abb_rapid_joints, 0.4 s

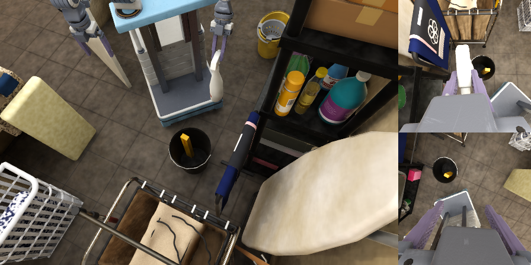R joints 27 5 110 0 66 0, 585 -341 1273, 0 0 -100, -45 -89 0, 80. L joints -2 15 130 61 20 -93, 695 95 1165, 41 -32 -86, -63 -78 -1, 24. Torso joints 880. Camera 1366 -156 2014, -40 7 -91, 33 94 -8
T_ROB_R: MoveAbsJ [27.1,4.8,109.5,0.1,65.7,-0.1], vmax, fine, tool0;
T_ROB_R: g_MoveTo 80.0;
T_ROB_L: MoveAbsJ [-2.4,14.5,129.5,61.4,19.9,-92.7], vmax, fine, tool0;
T_ROB_L: g_MoveTo 23.8;
Set_torso [880.0];

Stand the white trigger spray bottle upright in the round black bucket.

T_ROB_R: MoveAbsJ [27.1,4.8,109.6,0.1,65.7,-0.2], vmax, fine, tool0;
T_ROB_L: MoveAbsJ [-9.5,24.1,122.1,62.8,25.7,-106.1], vmax, fine, tool0;
T_ROB_L: g_MoveTo 0.1;
